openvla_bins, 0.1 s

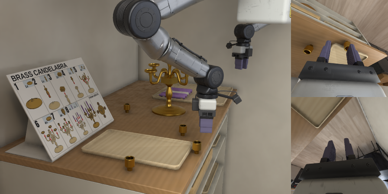R 481 -154 1618, -1 96 26, 79 -15 59, 28. L 202 98 1083, -1 96 26, -12 26 -96, 46. Base. Camera 1321, 1 -97 -26

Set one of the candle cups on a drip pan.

128 128 128 128 128 128 76 122 133 122 128 128 128 125 128 128 128
